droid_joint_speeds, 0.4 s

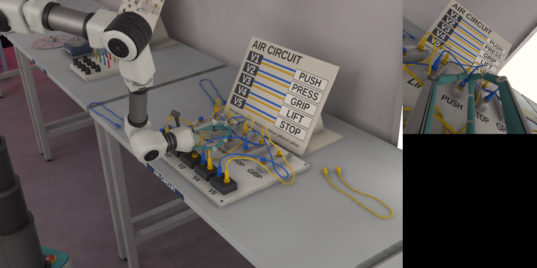R joints 20 86 -93 104 129 79 62, 345 -709 79, 84 -52 -15, -52 -85 5, 4, tips 0 -12 198, 6 4 198, -2 5 197. Torso joints 520. Base. Camera -1042 -1351 902, 78 41 -48, 43 -90 -7

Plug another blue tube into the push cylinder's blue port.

[-0.01, -0.04, 0.00, -0.05, 0.00, 0.00, 0.02, 0.91, 0.000, 0.000, 0.000, 0.000, 0.000, 0.000, 0.000, 0.000, 0.000, 0.000, 0.000, 0.000, 0.000]
